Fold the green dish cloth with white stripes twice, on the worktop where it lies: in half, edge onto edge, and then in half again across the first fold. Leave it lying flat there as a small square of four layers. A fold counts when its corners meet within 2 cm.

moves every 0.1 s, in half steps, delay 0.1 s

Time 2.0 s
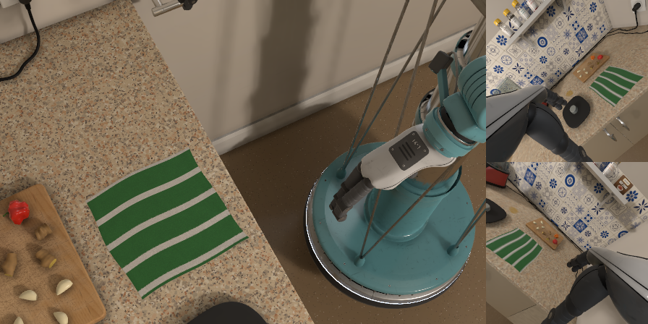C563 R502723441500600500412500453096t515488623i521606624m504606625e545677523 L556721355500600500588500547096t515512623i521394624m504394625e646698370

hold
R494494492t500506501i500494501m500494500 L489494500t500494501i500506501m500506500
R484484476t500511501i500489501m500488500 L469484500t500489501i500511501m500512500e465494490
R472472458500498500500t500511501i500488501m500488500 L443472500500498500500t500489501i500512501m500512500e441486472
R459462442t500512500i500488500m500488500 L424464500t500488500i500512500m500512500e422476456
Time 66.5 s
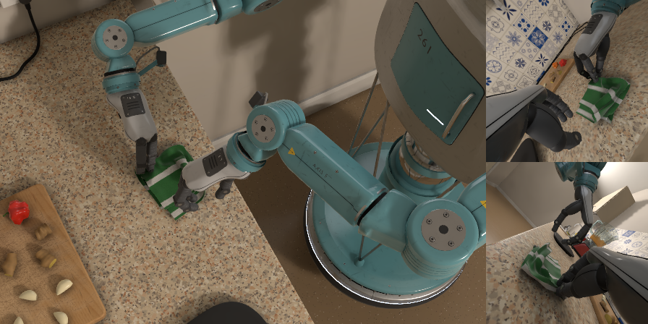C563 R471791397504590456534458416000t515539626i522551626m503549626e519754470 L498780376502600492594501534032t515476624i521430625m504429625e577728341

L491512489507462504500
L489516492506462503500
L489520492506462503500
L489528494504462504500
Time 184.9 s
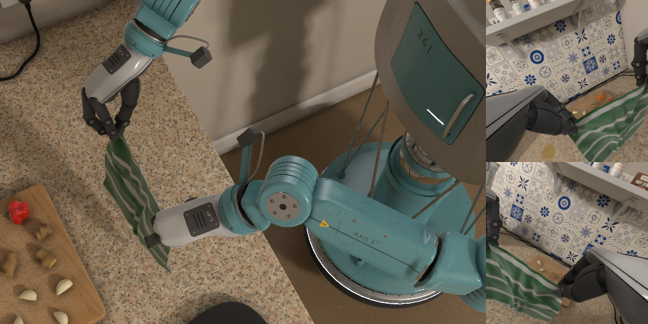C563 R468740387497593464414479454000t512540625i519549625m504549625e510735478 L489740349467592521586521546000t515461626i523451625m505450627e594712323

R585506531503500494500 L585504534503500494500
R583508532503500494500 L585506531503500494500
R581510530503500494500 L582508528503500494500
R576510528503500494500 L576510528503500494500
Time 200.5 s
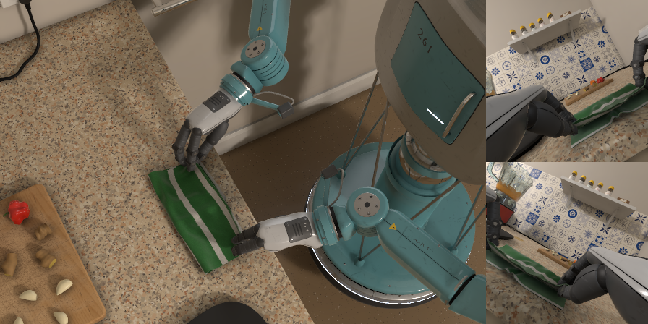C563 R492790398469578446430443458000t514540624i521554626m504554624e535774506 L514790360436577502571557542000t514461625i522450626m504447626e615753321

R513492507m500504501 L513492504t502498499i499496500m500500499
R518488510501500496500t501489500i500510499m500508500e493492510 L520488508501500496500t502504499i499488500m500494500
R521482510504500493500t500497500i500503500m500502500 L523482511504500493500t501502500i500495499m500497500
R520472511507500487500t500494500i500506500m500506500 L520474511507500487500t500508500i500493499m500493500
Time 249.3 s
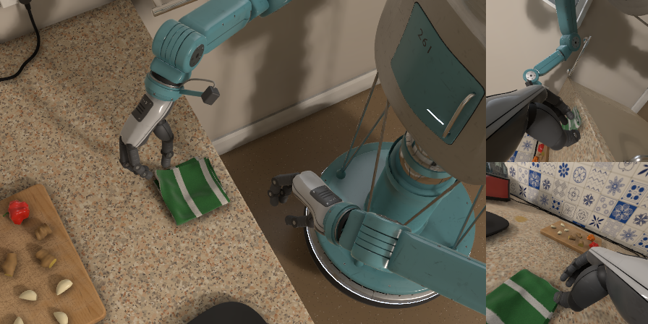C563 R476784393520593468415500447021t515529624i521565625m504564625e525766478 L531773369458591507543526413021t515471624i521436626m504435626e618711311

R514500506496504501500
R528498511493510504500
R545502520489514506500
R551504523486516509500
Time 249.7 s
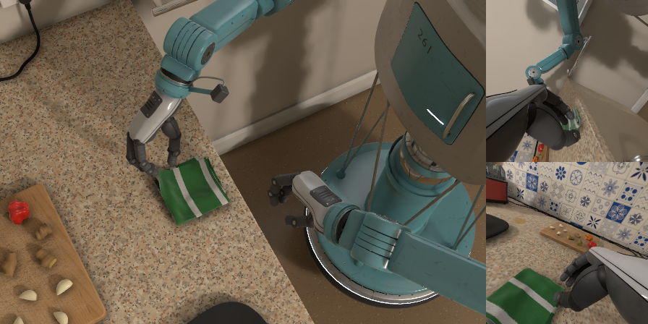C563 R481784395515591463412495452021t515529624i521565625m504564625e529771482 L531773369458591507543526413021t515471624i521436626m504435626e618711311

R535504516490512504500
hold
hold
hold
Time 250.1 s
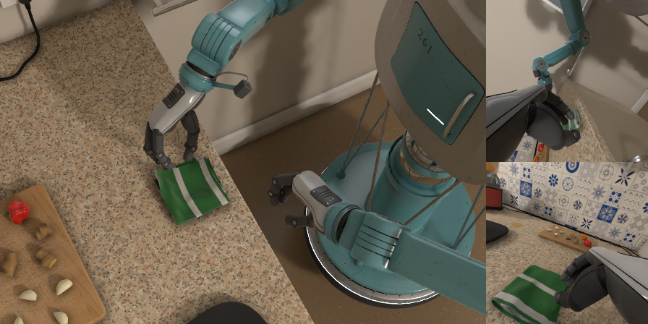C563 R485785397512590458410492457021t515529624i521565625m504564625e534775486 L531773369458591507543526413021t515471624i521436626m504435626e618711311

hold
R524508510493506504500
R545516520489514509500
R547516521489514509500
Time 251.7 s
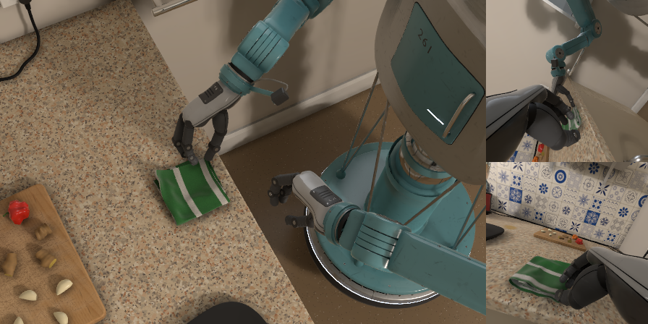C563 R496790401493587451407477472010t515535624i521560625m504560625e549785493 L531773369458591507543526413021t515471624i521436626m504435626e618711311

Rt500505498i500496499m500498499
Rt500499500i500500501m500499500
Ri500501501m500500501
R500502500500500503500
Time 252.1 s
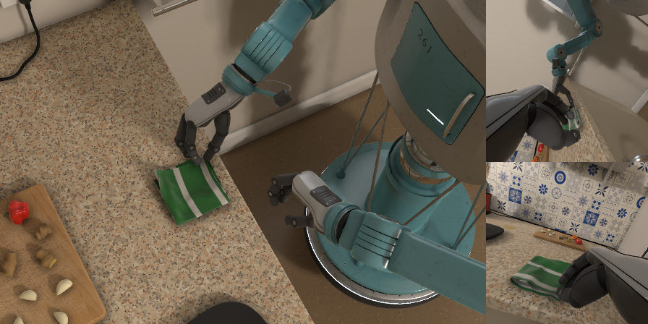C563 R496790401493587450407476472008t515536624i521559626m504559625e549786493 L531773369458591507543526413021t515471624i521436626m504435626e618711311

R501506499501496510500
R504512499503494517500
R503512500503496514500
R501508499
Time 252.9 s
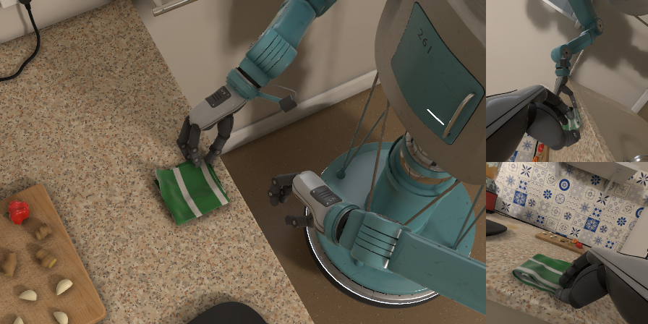C563 R496792401486586451410468469009t516535624i521559626m504559626e551786495 L531773369458591507543526413021t515471624i521436626m504435626e618711311

R500502500500494503500t499503501i500494500m500495500
R500502500503488506500
R500502500507484507500t499504501i500494500m500494500
R499502499507482507500t499505500i500493499m500494500
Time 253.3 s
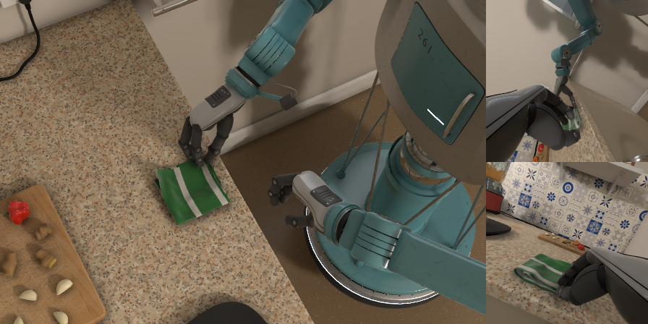C563 R497792401487587452414466462001t516539625i521554626m504555626e549785497 L532773369458591507543526413021t515471624i521436626m504435626e618711311

R497502500508480508500t499505500i500494499m500494500
R500502500507480510500t500507499i500494498m500494499
R501502501506486506500m500494499
Rt500505499i500498499m500497499
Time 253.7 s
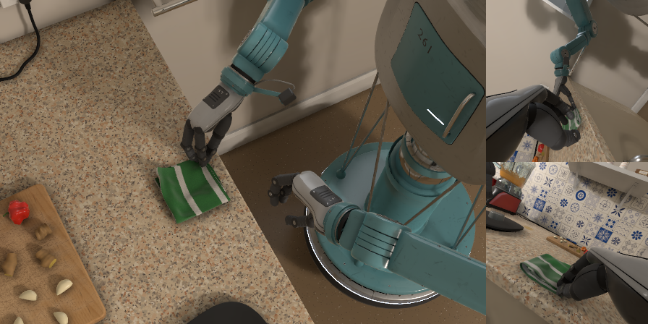C563 R497792401488588455422463450000t515541625i522550625m504550627e545782501 L532773369458591507543526413021t515471624i521436626m504435626e618711311

R500504500t501507497i499495498m500497498
hold
Rt501507497i499494498
hold
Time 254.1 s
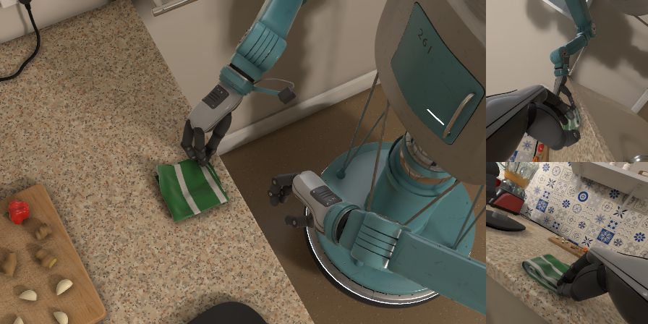C563 R497792401488588455422463449000t515542624i521551625m504549625e544782501 L532773369458591507543526413021t515471624i521436626m504435626e618711311

hold
R500498500t501510497i499492497m501496498
R500492500t501512496i499491497
R500490500t501508497i499495498m501499499
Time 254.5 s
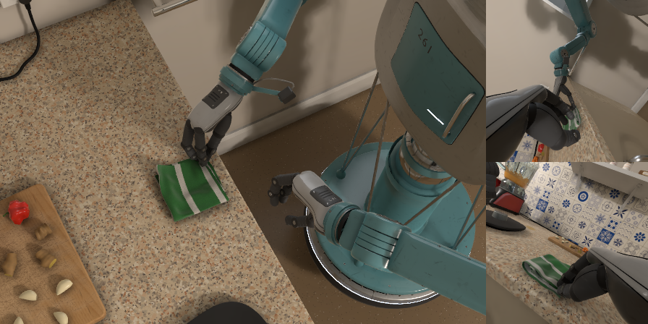C563 R497791401488589455422464449000t514543624i521550626m504548625e544782501 L531773369458591507543526413021t515471624i521436626m504435626e618711311

R497488500501500496500t501502499i499499499m500503500
R493478499503500489500t501493500i500509501m500509501e472482494
R484470499504500484500t501498500i500502500m500504501
R463470489507500482500t501493500i500508500m500508500
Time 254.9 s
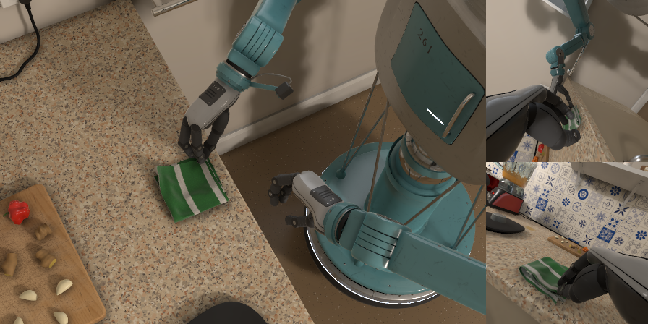C563 R495787401494590457419470449001t515539624i521555626m504554625e539779499 L531773369458591507543526413021t515471624i521436626m504435626e618710311

R441474477510500479500t500490500i500509499m500511500
R429480472511500475500
R431488476513500470500i500506500
R443494483510500473500
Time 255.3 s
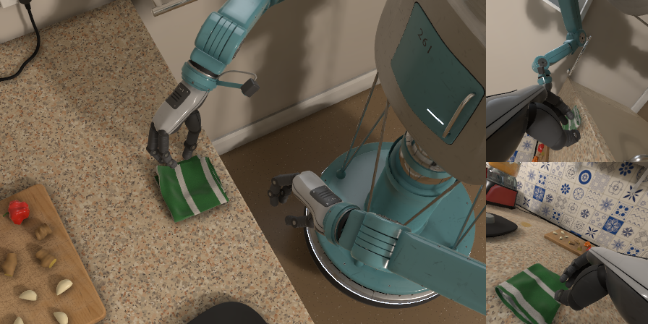C563 R483784396511593465416490447019t515530624i521564625m504564625e528769487 L531773369458591507543526413021t515471624i521436626m504435626e618710311

R459496487507500479500
R477500492
R492500497
hold
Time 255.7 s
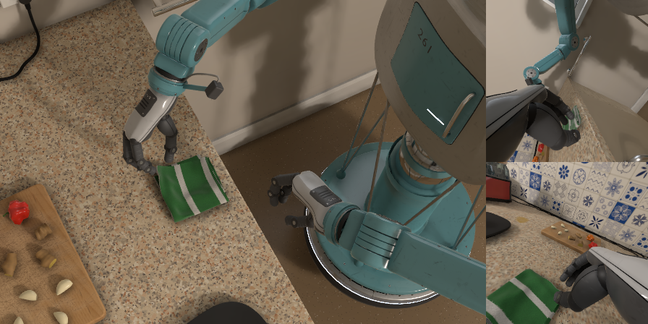C563 R477783395520593468415500447020t515529624i521564625m504565625e524765482 L531773369458591507543526413021t515471624i521436626m504435626e618710311

hold
R500500500501500499500
hold
R500500500500500500500
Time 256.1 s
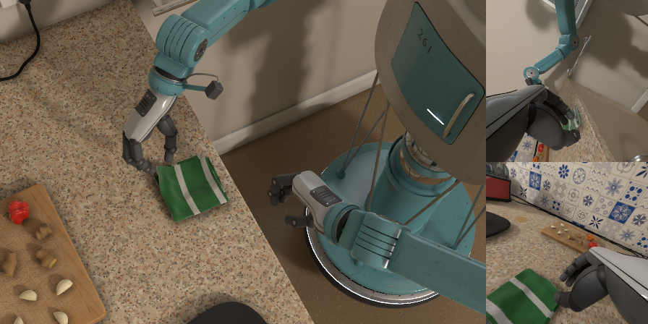C563 R477783395520593468415500447020t515529624i521564625m504565625e524764482 L531773369458591507543526413021t515471624i521436626m504435626e618710311

R500500500503498503500
R501496499507492507500
R501492496511486511500
R503492494514480517500
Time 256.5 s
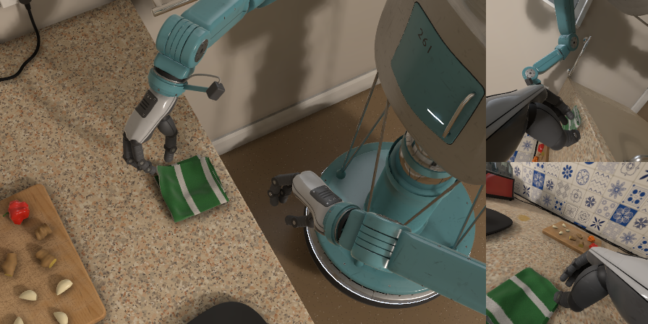C563 R478783395517595474418499442020t515529624i521564625m504565625e523763481 L531773369458591507543526413021t515471624i521436626m504435626e618710311

R503492494517476520500
R503492494518476521500
R503492494517476523500
R506492494516476524500
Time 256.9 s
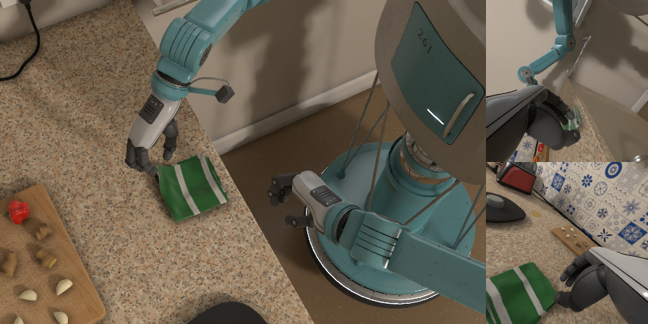C563 R478781394505599488430495429020t515529624i521564625m504565625e521759479 L531773369458591507543526413021t515471624i521436626m504435626e618710311

R504492496513476524500
R506494494513476524500
R504496496513476524500
R506496497511478525500
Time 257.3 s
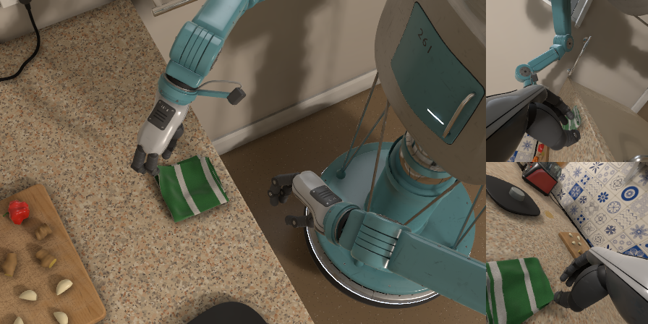C563 R478780393486599497447490416020t515529624i521564625m504565625e519758480 L531773369458591507543526413021t515471624i521436626m504435626e618710311

R506498497509478525500
R506498497509478525500
R506498497507478527500
R506500497506478525500
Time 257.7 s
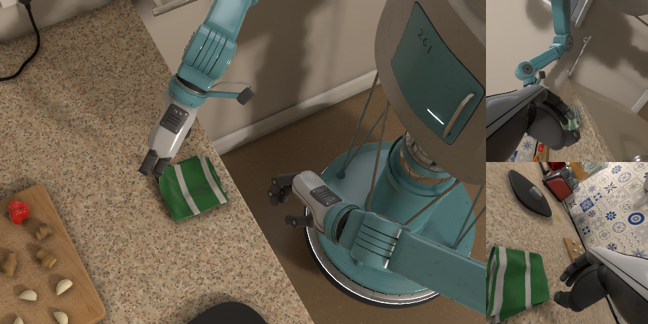C563 R479779393468595499463486408020t515529624i521564625m504565625e519758482 L531773369458591507543526413021t515471624i521436626m504435626e618710311

R506502497504478527500
R504500499504478527500
R506502500501480527500
R506502500500480525500
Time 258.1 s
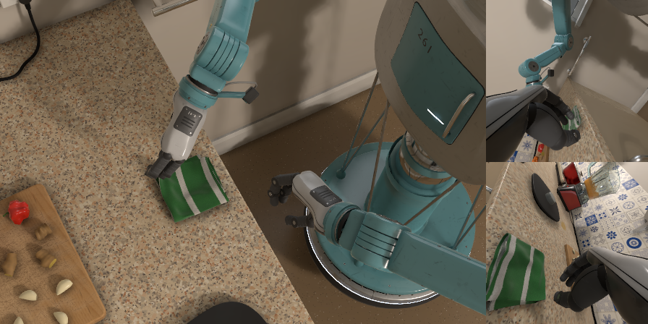C563 R479779392452588495479483404021t515529624i521564625m504565625e519759486 L531773369458591507543526413021t515471624i521436626m504435626e618711311

R506504500499480527500
R503504500499480527500
R504506499496480527500
R504506499496480527500
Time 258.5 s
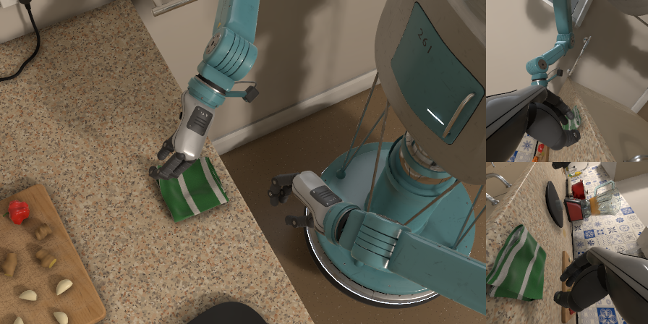C563 R479779392437577485497479402021t515529624i521564625m504565625e520760492 L531773369458591507543526413021t515471624i521436626m504435626e618711311

R503506500496480527500
R501506501493482527500
R503508500492482525500
R504512501490480524500
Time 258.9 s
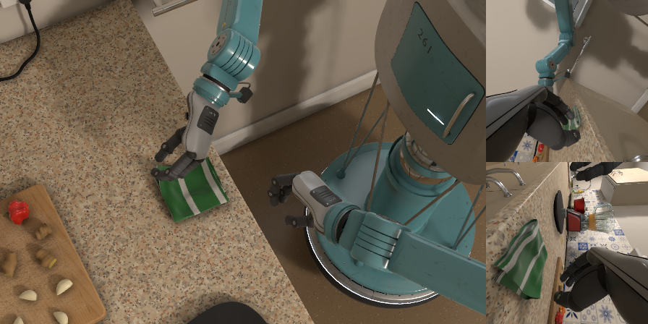C563 R480780391427562473515475404021t515529624i521564625m504565625e523763498 L531773369458591507543526413021t515471624i521436626m504435626e618711311

R503512500490480524500
R501512501487482524500
R501512501489484523500
R501510501492488517500
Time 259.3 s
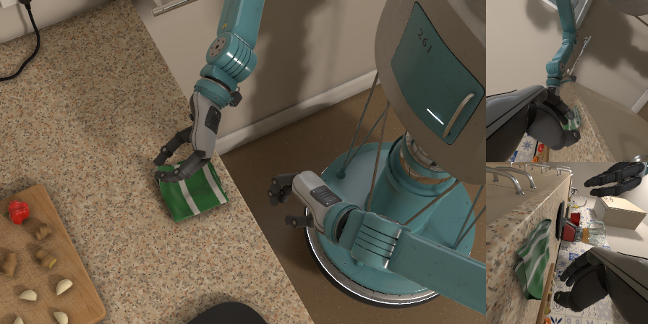C563 R480782391422545457533472410021t515529624i521564625m504565625e526766503 L531773369458591507543526413021t515471624i521436626m504435626e618711311

R500506500493492510500
R500504500
hold
hold
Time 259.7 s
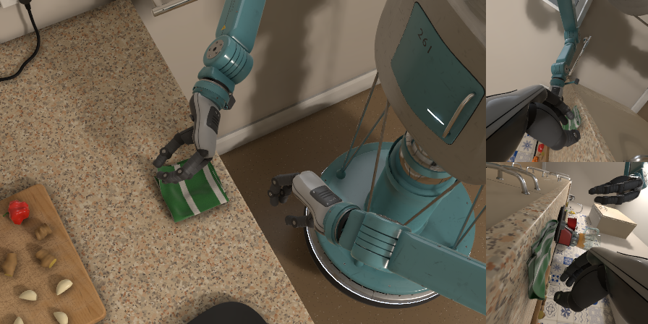C563 R480783391422542454536470412021t515529624i521564625m504565625e527767504 L531773369458591507543526413021t515471624i521436626m504435626e618710311

R503502500506498492500
R506506500511494483500
R507510501513492479500
R506516503514494477500
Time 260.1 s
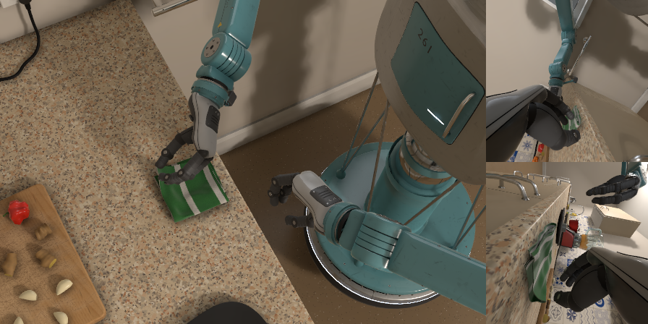C563 R481784391428552454537472411021t515529624i521564625m504565625e522760504 L531773369458591507543526413021t515471624i521436626m504435626e618710311

R504516501514494480500
R500514500511494483500
R493512499507496490500
R487510496
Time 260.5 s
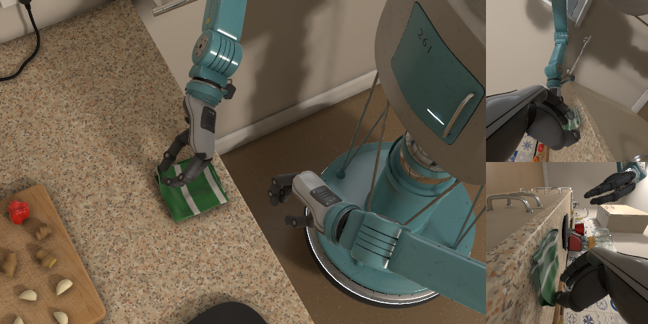C563 R481788391436563456537475410021t515529624i521564625m504565625e516751503 L531773369458591507543526413021t515471624i521436626m504435626e618710311

R487510493501500499500
R489510492
R487510493
R489508494
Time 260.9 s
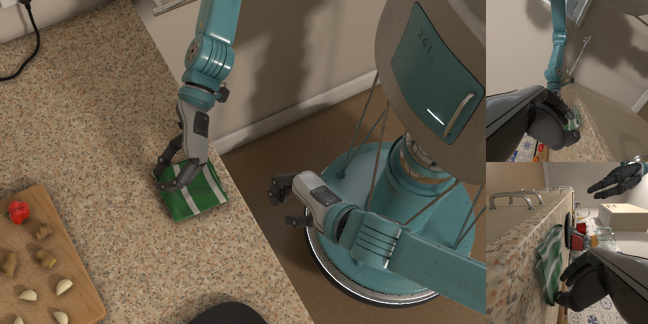C563 R479790389436564457536476410021t515529624i521564625m504565625e515750500 L531773369458591507543526413021t515471624i521436626m504435626e618710311

R493506496
R497504497
hold
R500500500
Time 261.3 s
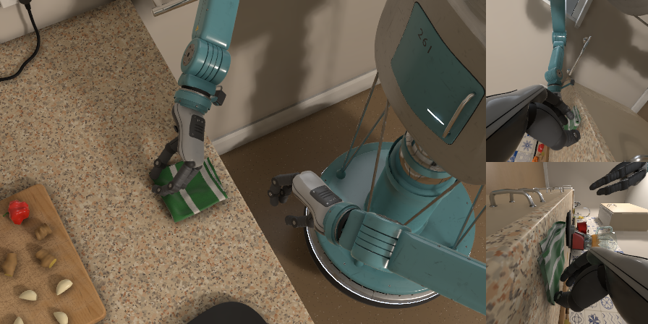C563 R478791389436564457536476410021t515529624i521564625m504565625e515750499 L531773369458591507543526413021t515471624i521436626m504435626e618710311

hold
hold
R500496500
R500490500
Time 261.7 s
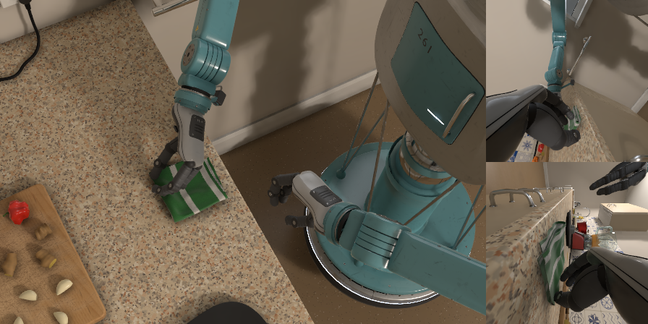C563 R478790389436564457537476410021t515529624i521564625m504565625e515750499 L531773369458591507543526413021t515471624i521436626m504435626e618711311

R503482500497502508500
R503476500493504518500
R507474501492506523500
R507474504492508523500
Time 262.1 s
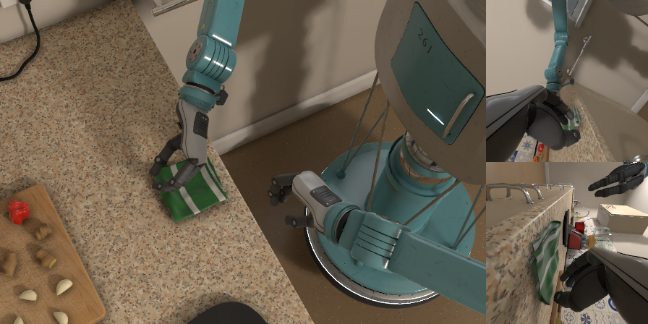C563 R478785389429555456537476410021t515529624i521564625m504565625e519756501 L531773369458591507543526413021t515471624i521436626m504435626e618711311

R506482503493506516500
hold
hold
hold
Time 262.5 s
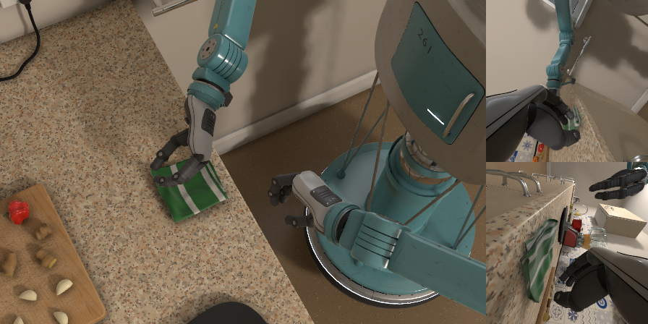C563 R479783389424549456536476410021t515529624i521564625m504565625e522760502 L531773369458591507543526413021t515471624i521436626m504435626e618711311

R500490500501504496500t500497500i500503500m500503500 L501496499t500503501i500497500m500497500
R499476501503512492500m500502500 L500490497m500498500
R499464501504518487500t500494500i500505500m500505500 L501486496t500505500i500494500m500495500
R499462504504524484500t500498500i500502500m500502500 L503484494t500501500i500498500m500499500
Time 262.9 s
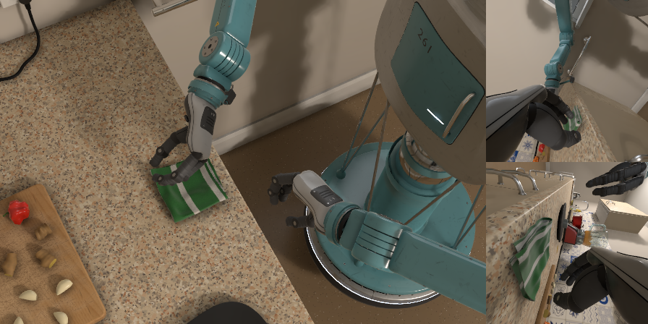C563 R479779390424554463528476407026t515526624i521567625m504568625e521760500 L532771369458591507543526413027t515474625i521433626m504432626e619710311

R499462510504526482500t500494500i500506500m500506500 L504482493t500505500i500494500m500494500
R496466513503526480500t500498500i500502500m500502500 L506482492t500501500i500499500m500499500
R494468514501526482500t500493500i500506500m500506500 L504482490t500506500i500494500m500494500
R496472513500526483500t500498500i500502500m500502500 L504484490t500501500i500499500m500500499
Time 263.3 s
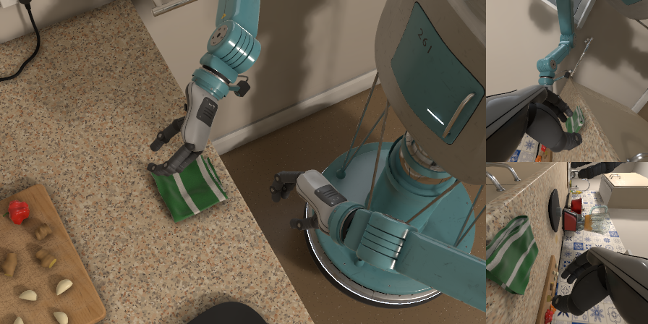C563 R478772393427564478507475403036t515522624i521572625m504572625e520759497 L533768367458591507543526413034t515477625i521428626m504428626e621709310

R494474514500528483500t500493500i500507500m500506500e493492482 L504486490t500506500i500494500m500494500
R493474516499528482500t500498500i500502500m500502500 L506484489500498500500t500501500i500499500m500499500
R493476518497528483500t500493500i500507500m500506500 L506484489t500506500i500494500m500494500
R494478520497526483500t500498500i500501500m500502500 L507486487t500501500i500500499m500499500
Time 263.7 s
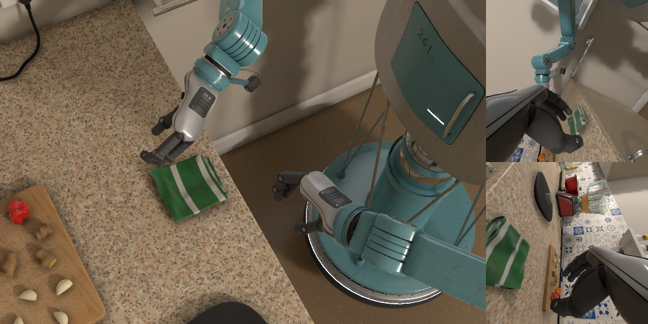C563 R477767397433574493482475405048t515515624i521579626m504578626e519758493 L534764365458591506543526414044t515483625i521423626m504423625e624709309

R493478518494526483500t500493500i500506500m500507500 L507488487t500506500i500495500m500494500
R493480518494528483500t500498500i500501500m500502500 L506488486t500501500i500499500m500499500
R492482520493528484500t500493500i500507500m500506500 L507488487500498500500t501507500i500494500m500494500
R493482521493528484500t501498500i500502500m500501500 L506488486t501502500i500499500m501499500
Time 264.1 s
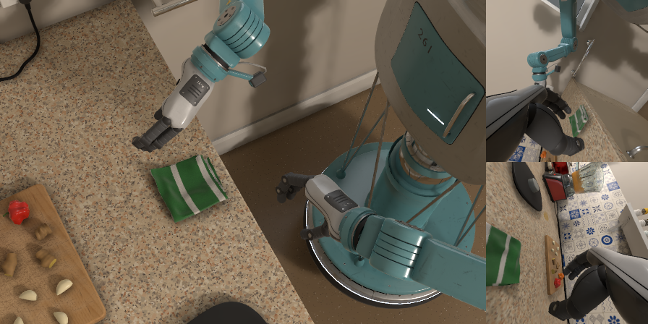C563 R475763401442581501463474411056t515511624i521582626m504582626e518757489 L535762362458591506544526414050t515486625i521420626m504420626e627709309

R492484523493526484500t501493500i500507500m500506500 L507488487t500507500i500494500m501494500
R492484523491526486500t500498500i500502500m500502500 L507488487t500502500i500498500m500498500
R492484523490528487500t500493500i500507500m500507500 L507490484500498500500t500507500i500493500m500493500
R493484521490528487500t500498500i500502500m500502500 L507490484t500502500i500498500m500498500e513490499
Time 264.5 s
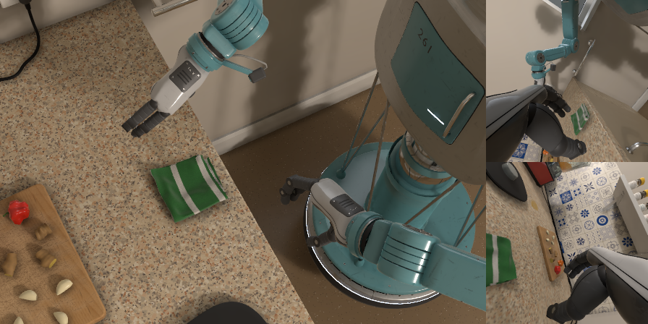C563 R474760406452587506444474422066t515506624i521587626m504587626e518757487 L537760359458591506545526414060t515491625i521416626m504415626e631709308

R493488518491522489500t500493500i500507500m500507500 L506492489t500507500i500493500m500493500e511490500
R494492514493516493500t500494500i500506500m500506500 L504494493t500509500i500491500m500491500e510498499
R499494507 L503498494
Rt500497500
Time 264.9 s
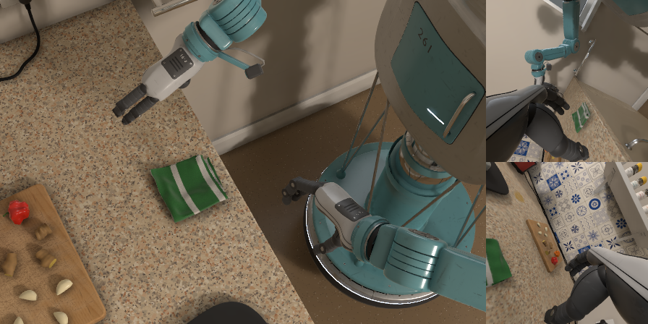C563 R473758409457590507433474431081t515499624i521595626m504594626e518756486 L538758357458591506545526415079t515500625i522406626m504406626e632708308

hold
hold
hold
R503508494496502493500
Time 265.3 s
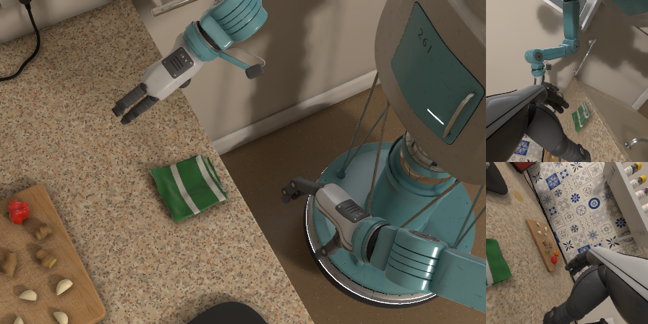C563 R473758409457590507433474430082t515498624i521595626m504595626e518756486 L538758357458591506545526415082t515502625i522405626m504405626e632708308

R506516489490502487500
R508524483484502482500
R511530477480504477500
R513538473477504475500
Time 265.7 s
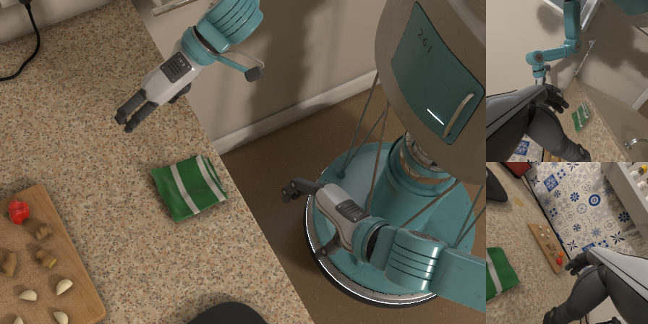C563 R476763405469595499428476434082t515498624i521595626m504595626e520759484 L538758357458591506545526415082t515502625i522405626m504405626e632708308

R513542473477504475500
R513548476475506475500
R513554476473506476500
R511572477476506479500
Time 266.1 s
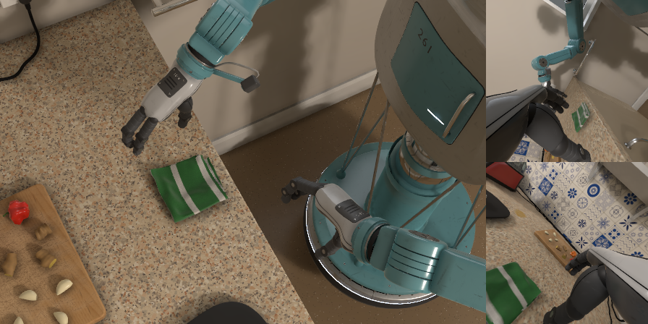C563 R479773399487598482422479441082t515498624i521595626m504595626e525766483 L538758357458591506545526415082t515502625i522405626m504405626e632708308

R511582480479504482500
R507570487486502489500e527530513
R503548494493502496500e514516511
R501524499
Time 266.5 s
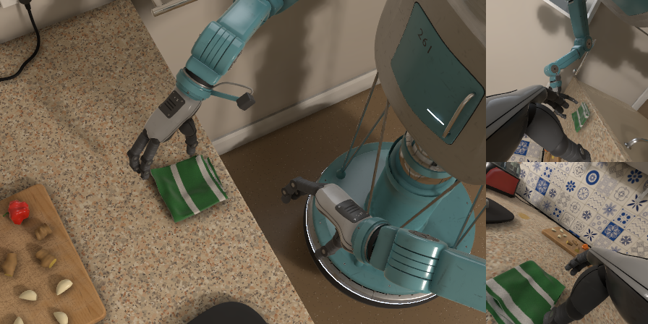C563 R481787396496596472419481445082t515498624i521595626m504595626e531772485 L538758357458591506545526415082t515502625i522405626m504405626e632708308

hold
R500500500500500500500
hold
hold
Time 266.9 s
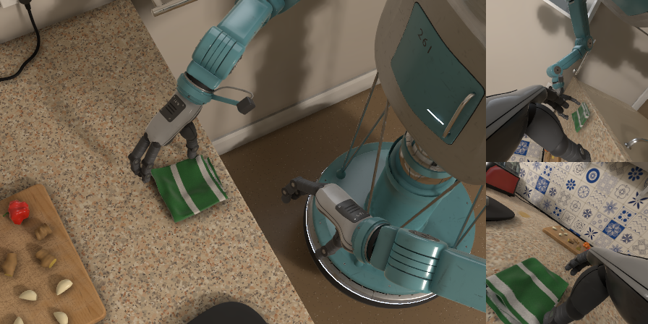C563 R481788396496596472419481445082t515498624i521595626m504595626e531773485 L538758357458591506545526415082t515502625i522405626m504405626e632708308

R501504501
R501508504
R501510504
R499510501
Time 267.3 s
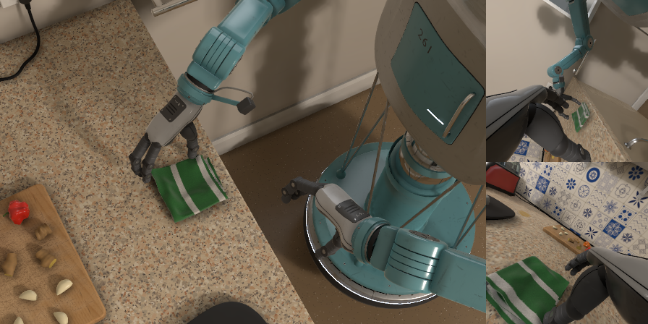C563 R481789397496596472419481445082t515498624i521595626m504595626e532773486 L538758357458591506545526415082t515502625i522405626m504405626e632708308

R500508500
hold
R503502500
R504502499
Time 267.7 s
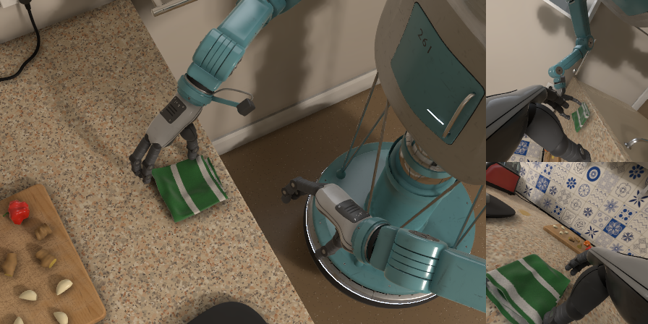C563 R481790397496596472419481445082t515498624i521595626m504595626e532774486 L538758357458591506545526415082t515502625i522405626m504405626e632708308

R504500499
R507500499
R507500499
R507500499
